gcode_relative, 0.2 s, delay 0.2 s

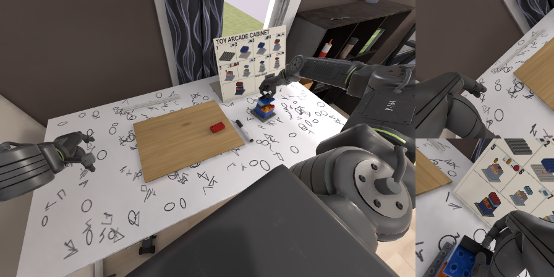R 458 -592 801, -7 12 -99, 100 -4 -7, 5, tips 15 26 90, 16 48 91, 5 38 54, -8 35 48, -18 35 44. L 478 122 904, 17 -3 -99, -97 17 -17, 81, tips 12 8 104, 20 -86 105, 5 -87 105, -9 -34 55, -18 -33 50. Base. Head -33 55. Camera 112 -40 1285, 48 -32 -82, -55 -84 0

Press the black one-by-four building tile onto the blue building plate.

T1 G91 G1 X0.0 Y0.0 Z0.0 A0.0 B0.0 C0.0 S6.6
T1 M100 (thumb) -1.0 -7.5 1.4
T1 M100 (index) -0.7 5.3 1.6
